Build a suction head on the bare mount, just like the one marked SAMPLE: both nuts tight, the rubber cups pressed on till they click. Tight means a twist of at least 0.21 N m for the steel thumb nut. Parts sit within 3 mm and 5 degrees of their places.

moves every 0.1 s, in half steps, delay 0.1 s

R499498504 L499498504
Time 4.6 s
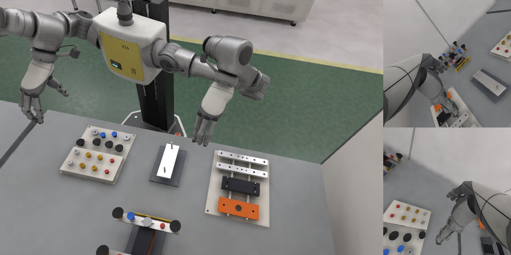C553 R396642374499600500457499410104t509490633i525612635m507613635r489613631e332609439 L519641359500600500543500590104t509510633i525388635m507387635r489387631e572655424

R499496504 L499496504
R499490504e502494498 L499488504e500490500
R500480502e503484496 L499480504e500482500
R499472504e503474496 L497472504e500474500
R499466504e500468498 L497466504e500466500
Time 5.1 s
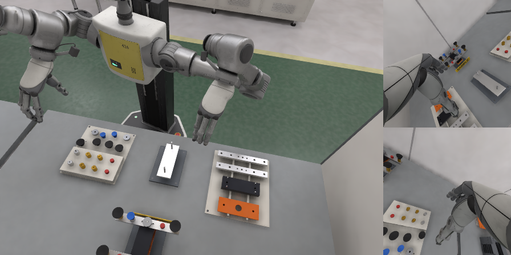C553 R396640374499600500457500410104t509490633i525612635m507613635r489613631e332607439 L519639359500600500543500590104t509510633i525388635m507387635r489387631e572653424

R497458504e502462498 L499458504e500460500
R497450504e504458499 L499450504e500452500
R499448504e504456499 L499446504e498450498
R499450504e504458499 L500450502e498452498
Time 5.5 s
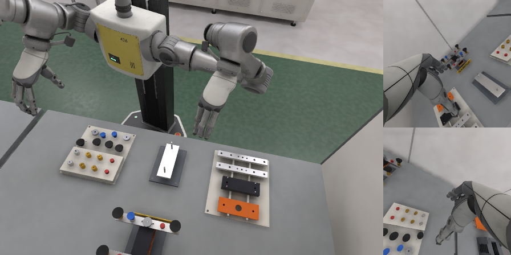C553 R396631374499600500457500410104t509490633i525612635m507613635r489613631e332598439 L519630359500600500543500590104t509510633i525388635m507387635r489387631e572644424

R500460502e503464496 L500458502e500460500
R500462502e503464496 L497460504e500462500
R499460504e502462498 L497458504e500460500
R497460504e502462498 L499460504e500462500
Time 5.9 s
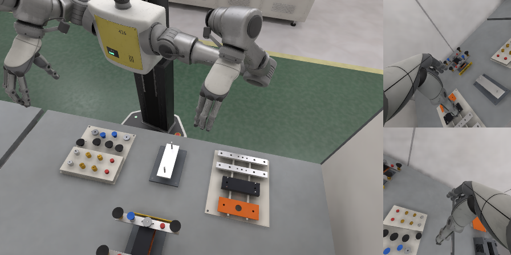C553 R396622374499600500457500410104t509490633i525612635m507613635r489613631e333589439 L519620359500600500543500590104t509510633i525388635m507387635r489387631e572634424

R497458504e502462498 L499458504e500460500
R499458504e503464496 L499458504e500460500
R499460504e503464496 L499460504e500460500
R499462504e503464496 L497460504e500462500
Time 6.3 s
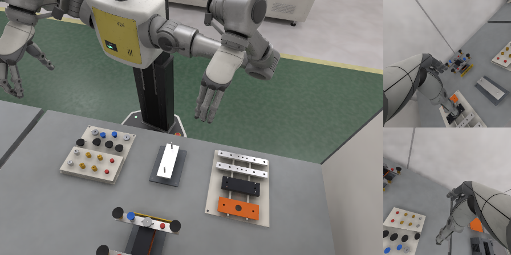C553 R396613374499600500457500410104t509490633i525612635m507613635r489613631e333580439 L519611359500600500543500590104t509510633i525388635m507387635r489387631e572626424

R499460504e503464496 L497460504e500462500
R497458504e502462498 L499456504e500458500
R497462504e502464498 L499460504e500462500
R499462504e503466496 L499462504e500464500
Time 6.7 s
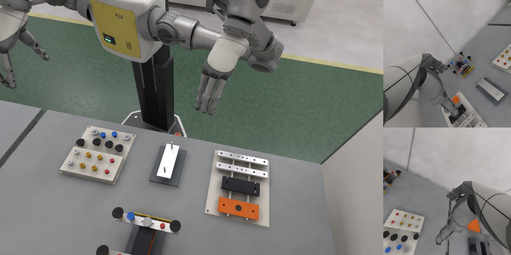C553 R396604374499600500457500410104t509490633i525612635m507613635r489613631e332571439 L519603359500600500543500590104t509510633i525388635m507387635r489387631e572617424

R499458504e503464496 L499460504e500460500
R499458504e503462496 L499458504e500460500
R499458504e502460498 L497458504e500460500
R499458504e502460498 L497456504e500458500
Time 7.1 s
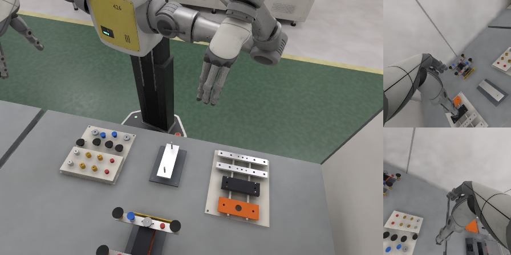C553 R396596374499600500457500410104t509490633i525612635m507613635r489613631e332563439 L519594359500600500543500590104t509510633i525388635m507387635r489387631e572609424

R497458504e503462496 L499456504e500458500
R497460504e503462496 L499458504e500460500
R499458504e503462496 L499458504e500460500
R499458504e503460496 L499458504e500458500
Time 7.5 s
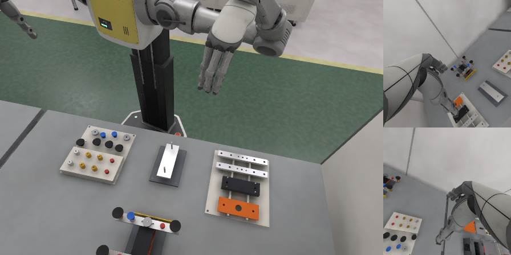C553 R396587374499600500457500410104t509490633i525612635m507613635r489613631e332554439 L519585359500600500543500590104t509510633i525388635m507387635r489387631e572600424

R499456504e502458498 L497454504e500456500
R499456504e502460498 L497456504e500458500
R497458504e503462496 L499458506e500460500
R497462504e501464496 L499462506e500464500
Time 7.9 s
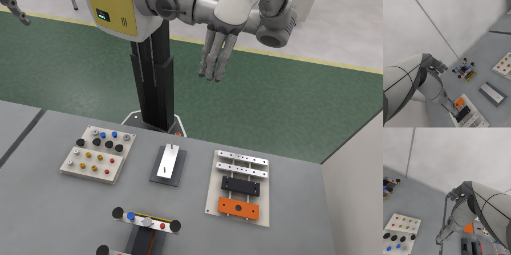C553 R396578374499600500457500410104t509490633i525612635m507613635r489613631e332545439 L519576359500600500543500590104t509510633i525388635m507387635r489387631e572590424

R499470504e501468496 L497468504e502468502
R499478504e501478496 L497478504e502476502
R499486504e503490496 L499486504
hold
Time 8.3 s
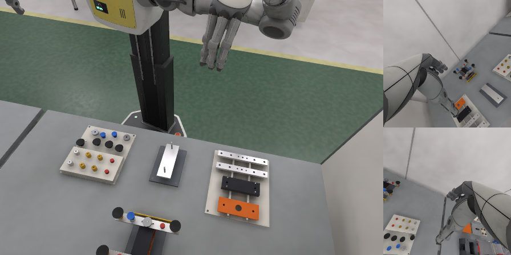C553 R396571374499600500457499410104t509490633i525612635m507613635r489613631e332538439 L519570359500600500543500590104t509510633i525388635m507387635r489387631e572584424

hold
hold
hold
B499503502
B498511505
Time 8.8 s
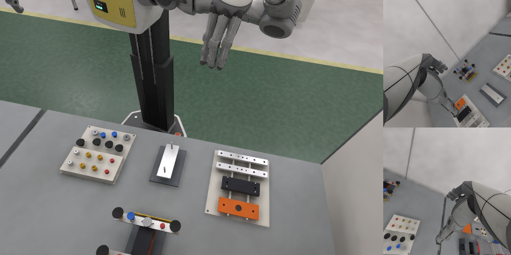C553 R396571374499600500457500410104t509490633i525612635m507613635r489613631e332537439 L519569359500600500543500590104t509510633i525388635m507387635r489387631e572583424

B497519509
B495527513
B493535516
B492542519
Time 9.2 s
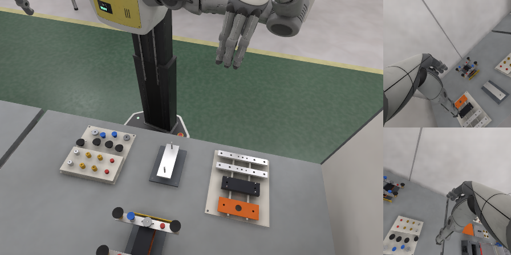C553 R406571371500600500459500409104t509490633i525612635m507613635r489613631e342537434 L529569360500600500541500591104t509510633i525388635m507387635r489387631e582583426

B491547522
B490551524
B490554526
B490555526
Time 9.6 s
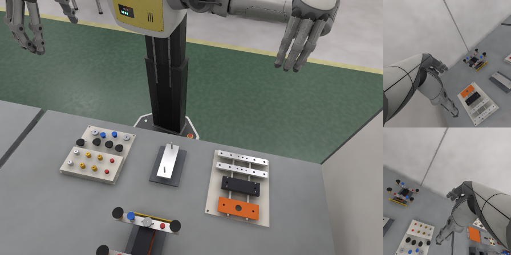C553 R437571364499600500465500406104t509490633i525612635m507613635r489613631e367537423 L560569361500600500535500594104t509510633i525388635m507387635r489387631e607584430

B489555526
B489554525
B490551524
B492546522
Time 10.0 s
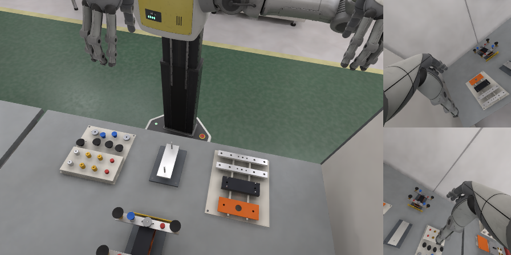C553 R472571359499600500473500404104t509490633i525612635m507613635r489613631e397537412 L595569365500600500527500596104t509510633i525388635m507387635r489387631e636583438

B493540519
B494534516
B495526512
B497518508
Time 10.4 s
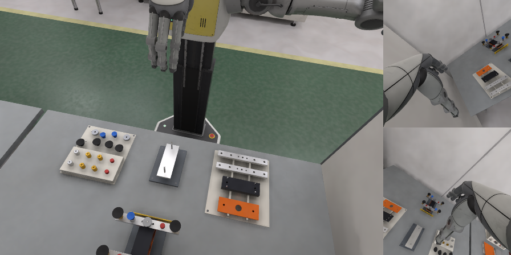C553 R499571356499600500479500402104t509490633i525612635m507613635r489613631e420537405 L621569370500600500521500598104t509510633i525388635m507387635r489387631e658583445

B498509505
hold
hold
hold
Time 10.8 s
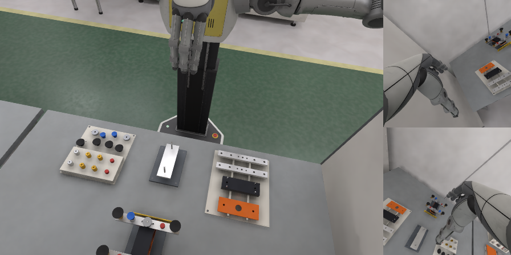C553 R506571356499600500480499402104t509490633i525612635m507613635r489613631e427537404 L628569372500600500520500598104t509510633i525388635m507387635r489387631e664583447

hold
hold
hold
L499498504
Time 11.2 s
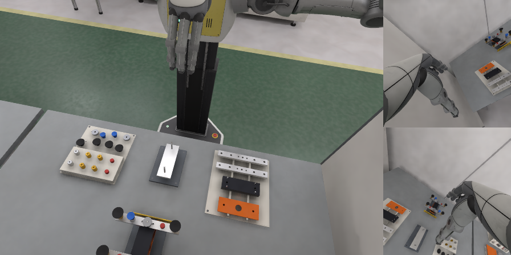C553 R505571356499600500480500402104t509490633i525612635m507613635r489613631e428537403 L628569372500600500520500598104t509510633i525388635m507387635r489387631e664583447

hold
hold
hold
hold
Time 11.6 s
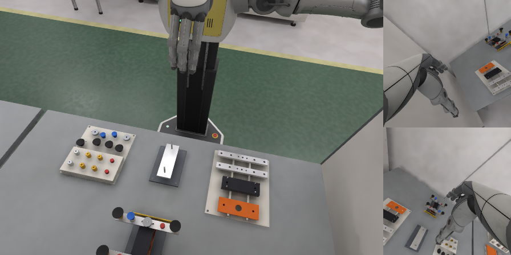C553 R505571356499600500480500402104t509490633i525612635m507613635r489613631e427537404 L628569372500600500520500598104t509510633i525388635m507387635r489387631e664583447

Rr499489501
Rr499455493
Ri501500500r500437468
Rr501448444
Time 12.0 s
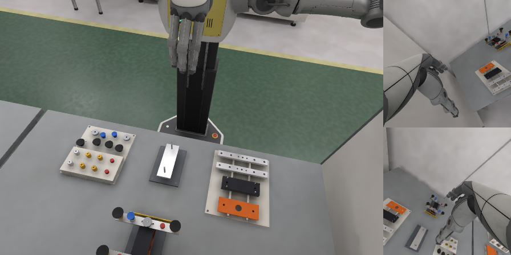C553 R506571356499600500480500402104t509490633i525612635m507613635r488595632e428537403 L628569372500600500520500598104t509510633i525388635m507387635r489387631e664583447

Rr502477451
hold
Rr500500492
hold
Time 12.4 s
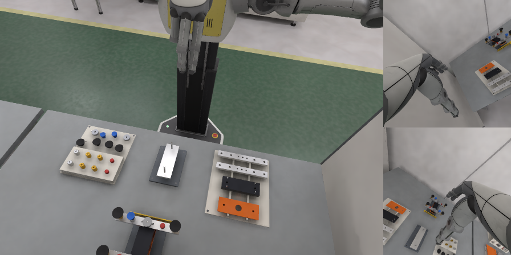C553 R505571356499600500480500402104t509490633i526612635m507613635r489543574e427537403 L628569372500600500520500598104t509510633i525388635m507387635r489387631e664583447

hold
Lr499511501
Lr499545493
Li501500500r500563468
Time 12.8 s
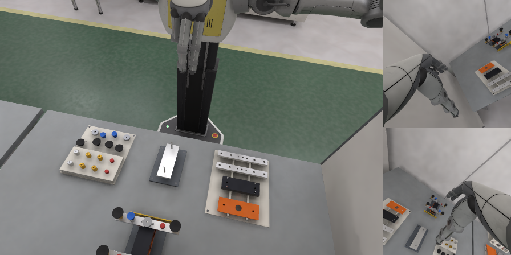C553 R506571356499600500480500402104t509490633i526612635m507613635r489543572e427537403 L628569372500600500520500598104t509510633i525388635m507387635r488389632e664583447

Lr501553444
Lr502523451
Lr501504474
Lr500500492
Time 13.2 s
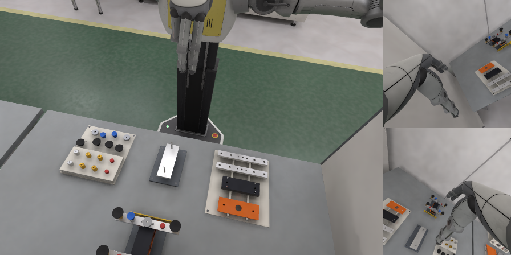C553 R506571356499600500480500402104t509490633i526612635m507613635r489543572e427537403 L628569372500600500520500598104t509510633i526388635m507387635r489457580e664583447

Lr500500497
hold
R501502508503498496500
R504508515508498491500
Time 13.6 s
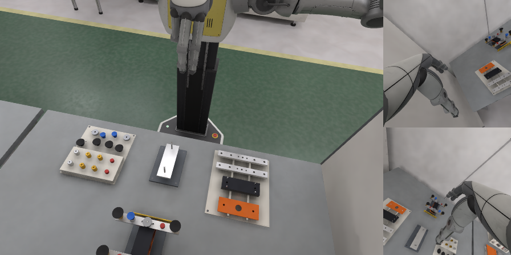C553 R506571356499600500480500402104t509490633i526612635m507613635r489543572e427537403 L628569372500600500520500598104t509510633i526388635m507387635r489457571e664583447

R505516519511496486500e488512498
R508520528515494480500e480516499
R510522536523494473500e474524498
R515520545528496466500e468532499
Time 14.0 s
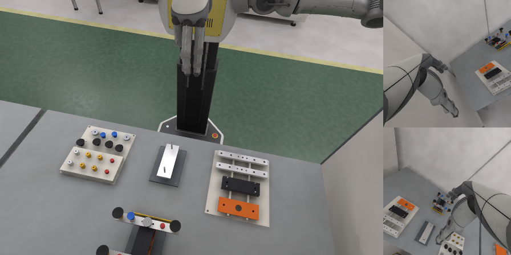C553 R508574360509599508484509402104t509490633i526612635m507613635r489543572e424540403 L628569372500600500520500598104t509510633i526388635m507387635r489457571e664583447

R516518551533496461500e462538500
R518510560538496456500e457542501
R518498564543500450500e453546504
R515484567548504443500e448554508
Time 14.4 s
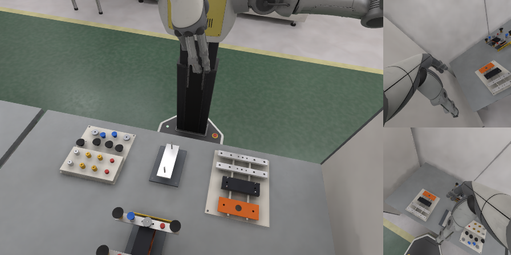C553 R513578372535588531493536407104t509490633i526612635m506613635r489543572e416547404 L628569372500600500520500598104t509510633i526388635m507387635r489457571e664583447

R511468565555508440500e441558512
R505450558559512437500e440562516
R494432546566518434500e439562522
R481420527572522433500e438564528
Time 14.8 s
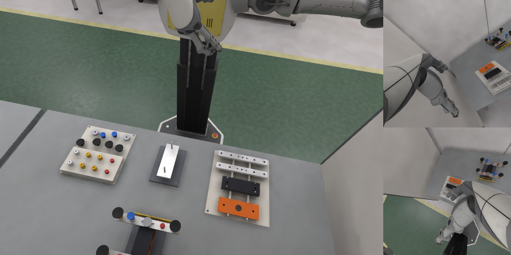C553 R518570386568548555511568427104t509490633i526612635m506613635r489543572e403558407 L628569372500600500520500598104t509510633i526388635m507387635r489457571e664583447

R465410502578526432500e437566534
R447410475584532433500e439572538
R427418449590536436500e437570546
R409436424593540439500e440566553
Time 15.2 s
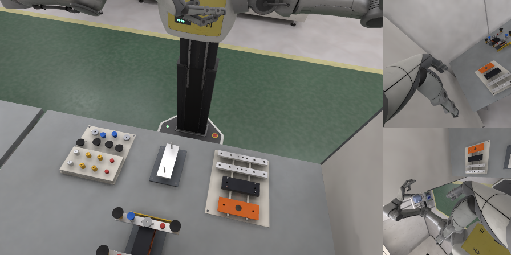C553 R512548386586479546539586468104t509490633i526612635m506613635r489543572e389570415 L628569372500600500520500598104t509510633i526388635m507387635r489457571e664583447

R393464401597542441500e444564557
R379498386603542444500e447560560
R370536383606542449500e450552567
R365578386607542455500e454546571
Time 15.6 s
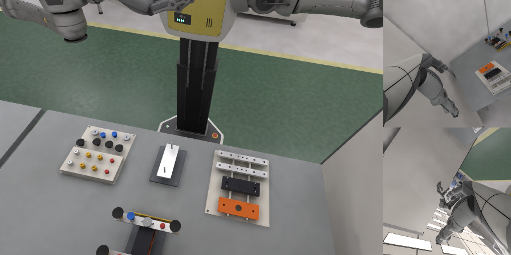C553 R490537363571431484570570511104t509490633i526612635m506613635r489543572e376582428 L628569372500600500520500598104t509510633i526388635m507387635r489457571e664583447

R365616400606542459500e460542568
R369648423608540461500e464540569
R378674451607536465500e466526571
R392692482607534469500e470522568
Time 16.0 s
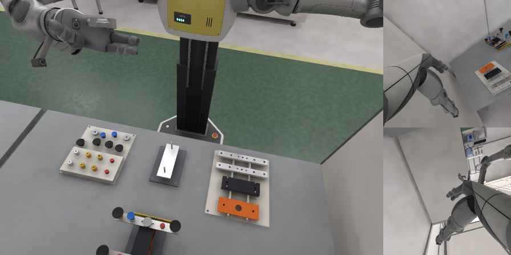C553 R460562338536456418592527526104t509490633i526612635m506613635r489543572e367590443 L628569372500600500520500598104t509510633i526388635m507387635r489457571e664583447

R399714507612534472500
R405738525618538473500
R414740542614540474500e494546536
R427720561605540477500e500550524
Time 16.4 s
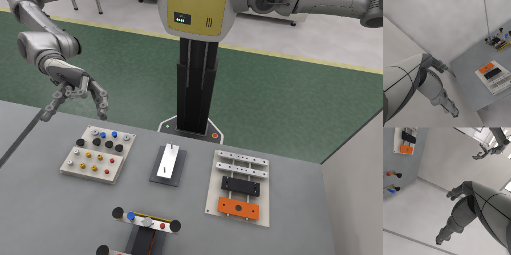C553 R436612336510529405599489507104t509490633i526612635m506613635r489543572e362594457 L628569372500600500520500598104t509510633i526388635m507387635r489457571e664583447

R442694580596536482500e500542522
R456664592588532484500e501534520
R467634598577528487500e503534517
R476606593566524491500e504530515
